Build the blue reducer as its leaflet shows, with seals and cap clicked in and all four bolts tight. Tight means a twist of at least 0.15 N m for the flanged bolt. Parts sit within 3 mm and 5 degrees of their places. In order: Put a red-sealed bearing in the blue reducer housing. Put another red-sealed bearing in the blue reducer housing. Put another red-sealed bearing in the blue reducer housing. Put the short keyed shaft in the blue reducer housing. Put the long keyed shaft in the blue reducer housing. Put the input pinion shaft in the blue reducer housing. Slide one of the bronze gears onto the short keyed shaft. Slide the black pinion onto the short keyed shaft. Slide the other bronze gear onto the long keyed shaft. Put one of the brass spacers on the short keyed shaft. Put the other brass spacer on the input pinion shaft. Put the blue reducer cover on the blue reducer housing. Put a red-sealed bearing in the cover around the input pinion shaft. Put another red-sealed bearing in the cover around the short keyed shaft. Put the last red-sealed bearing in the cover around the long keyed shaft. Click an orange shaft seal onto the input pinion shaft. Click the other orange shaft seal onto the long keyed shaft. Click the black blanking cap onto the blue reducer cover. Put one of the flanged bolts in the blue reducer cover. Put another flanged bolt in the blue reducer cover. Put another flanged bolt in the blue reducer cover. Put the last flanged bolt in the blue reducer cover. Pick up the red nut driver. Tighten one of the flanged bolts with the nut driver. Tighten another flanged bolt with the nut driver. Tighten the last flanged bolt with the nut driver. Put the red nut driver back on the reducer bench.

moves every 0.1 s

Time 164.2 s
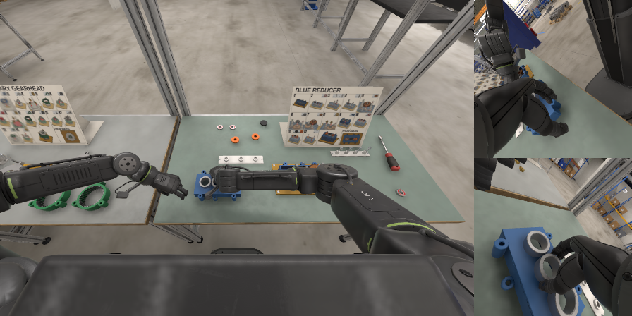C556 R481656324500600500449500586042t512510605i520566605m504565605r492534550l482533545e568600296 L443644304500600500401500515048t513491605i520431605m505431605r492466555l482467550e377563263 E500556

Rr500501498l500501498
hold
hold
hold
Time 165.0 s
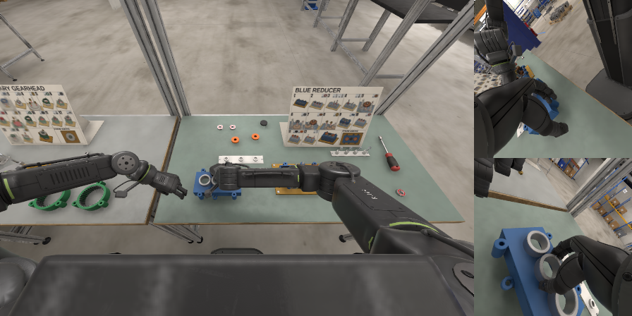C556 R481651324500600500449500586042t512510605i520566605m504565605r492535547l482535543e568599296 L443642304500600500401500515048t513491605i520431605m505431605r492466555l482467550e377563263 E500556

R527455502e529477508 L501479499
R542454504e542472505 L501484498
R554458505e552472498 L502490498
R562465507500499500500e558471491
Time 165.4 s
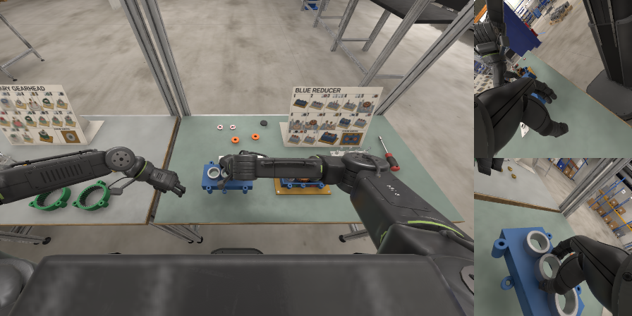C556 R494638326500600501449499586042t512510604i520566605m504565605r492535547l482535543e580592298 L443637304500600500401500515048t513491605i520431605m505431605r492466555l482467550e376561261 E500556

R567471508e561471483
R569476508e560470477 L501499499
R570479508499500500500e558469472
R570481507e555468467
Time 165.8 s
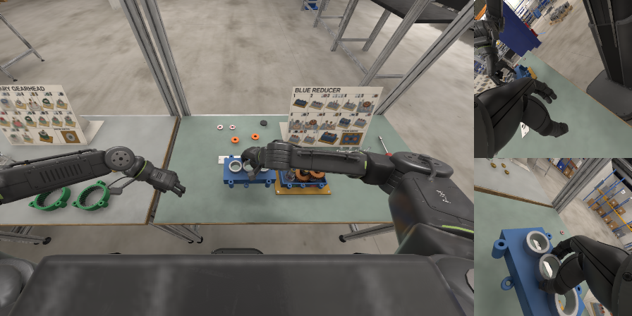C556 R516631329500600500449499586042t512510604i520566605m504565605r492535547l482535543e599582291 L443637304500600500401500515048t513491605i520431605m505431605r492466555l482467550e376561261 E500556

R570482508t502534490m501483495r500501499e551467464
R570481508500500500500e546467461
R570481508e541467459
R570481508e536467458
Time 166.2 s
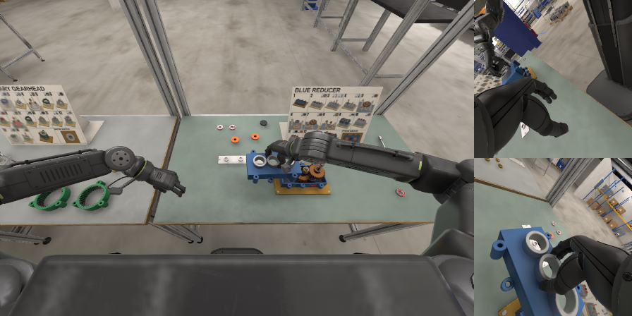C556 R538626332500600500448500586042t511511604i520566605m505565605r492536547l482535543e615572279 L443637304500600500401500515048t513491605i520431605m505431605r492466555l482467550e376561261 E500556

R569481508
R569482508500500500500
R569483508
R565487507
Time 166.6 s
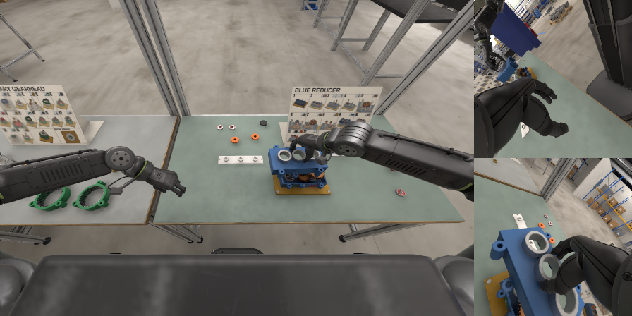C556 R561621335499600500448500585042t511511604i520566605m505565605r492536547l482535543e625563265 L443637304500600500401500515048t513491605i520431605m505431605r492466555l482467550e376561261 E500556

R558494507500500500500
R544502505
R527508503
R513509500
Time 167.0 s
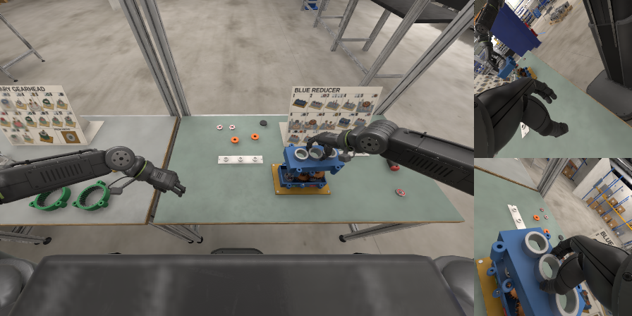C556 R575623337499600500448500585042t510511604i520566605m505565605r492536547l482535543e627560257 L443637305500600500401500515048t513491605i520431605m505431605r492466555l482467550e375561261 E500556

R504505499
R500501498
hold
Rt505534490
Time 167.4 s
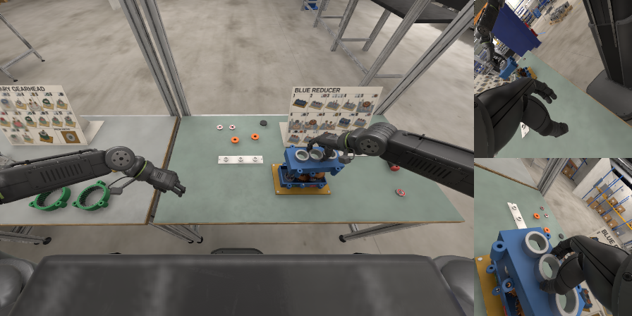C556 R575624337499600500448500585042t510511604i520566605m505565605r492536547l482535543e627560257 L443637304500600500401500515048t513491605i520431605m505431605r492466555l482467550e376561261 E500556

hold
R499497499
hold
hold
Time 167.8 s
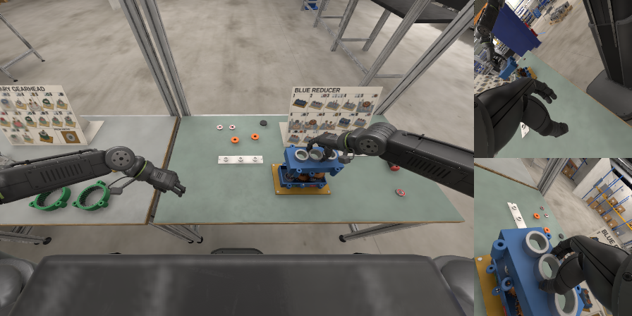C556 R575624337499600500448500585042t512510605i520566605m505565605r492536547l482535543e627560257 L443637304500600500401500515048t513491605i520431605m505431605r492466555l482467550e376561261 E500556

hold
hold
R498497498
hold
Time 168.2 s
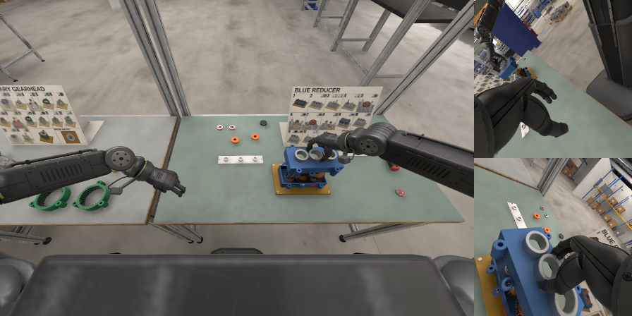C556 R575624337499600500448500585042t512510605i520566605m505565605r492536547l482535543e627560257 L443637304500600500401500515048t513491605i520431605m505431605r492466555l482467550e376561261 E500556

hold
hold
R500498499500500501500
R502501499499501502500
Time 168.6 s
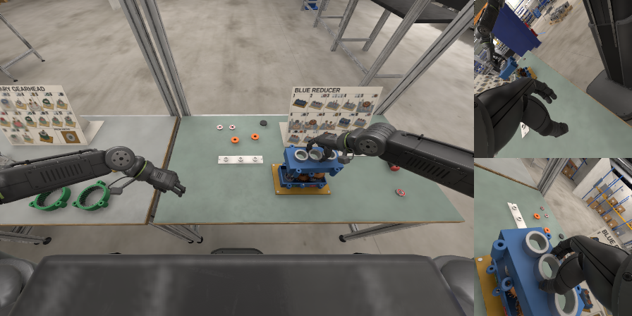C556 R575625337499600500448500585042t512510605i520566605m505565605r492536547l482535543e627560257 L443637304500600500401500515048t513491605i520431605m505431605r492466555l482467550e376561261 E500556

R502509499
R502517498
R500523498
R500526498
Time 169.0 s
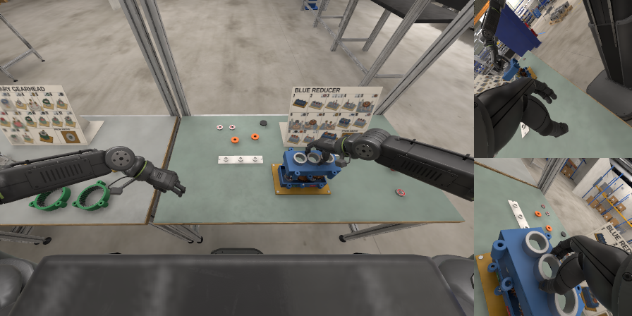C556 R576631337498600499449500586042t512510605i520566605m505565605r492536547l482535543e627562258 L443637304500600500401500515048t513491605i520431605m505431605r492466555l482467550e376561261 E500556

R499526499
R499526498
R499521498
R500517498
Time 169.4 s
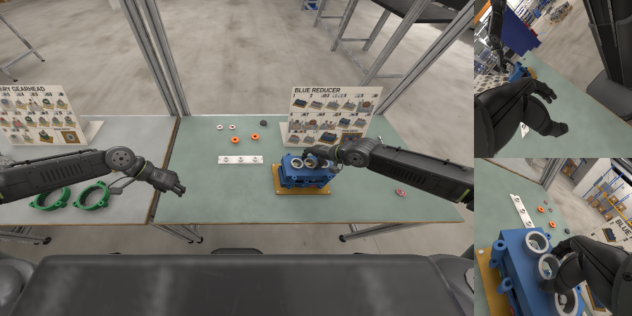C556 R576640337498600499449500586042t512510605i520566605m505565605r492536547l482535543e626565260 L443637304500600500401500515048t513491605i520431605m505431605r492466555l482467550e376561261 E500556

R499513498
R499510498
R499506499
hold
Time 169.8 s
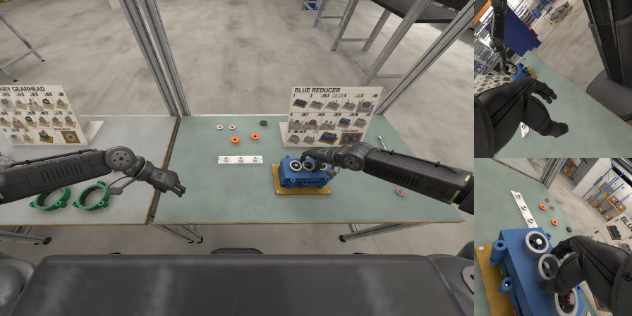C556 R576644337498600499449500586042t512510605i520566605m505564605r492536547l482535543e625567261 L443637304500600500401500515048t513491605i520431605m505431605r492466555l482467550e376561261 E500556

hold
hold
hold
R500498498500500501500
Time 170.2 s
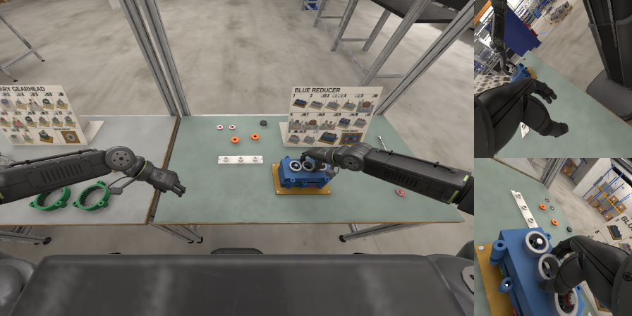C556 R576645337498600499449500586042t512510605i520566605m505564605r492536547l482535543e625567262 L443637304500600500401500515048t513491605i520431605m505431605r492466555l482467550e376561261 E500556

R501500498499501502500
R501502498
R500502499
R499503499500500500500
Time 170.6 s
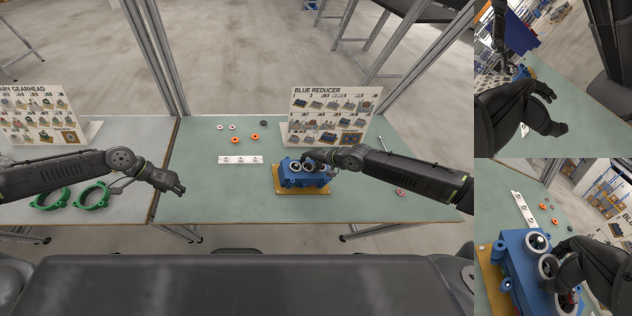C556 R576646337496600498449500586042t512510605i520566605m505564605r492536547l482535543e625568262 L443637304500600500401500515048t513491605i520431605m505431605r492466555l482467550e375561261 E500556

R499502499
hold
R499499498
hold
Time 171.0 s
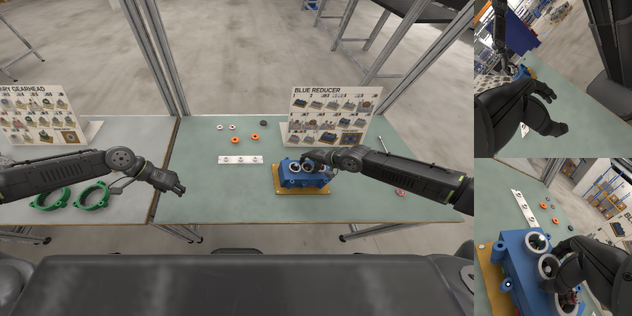C556 R576648337496600498449500586042t512510605i520566605m505564605r492536547l482535543e624569262 L443637304500600500401500515048t513491605i520431605m505431605r492466555l482467550e376561261 E500556

hold
hold
R499498499
R499500499
R499501499
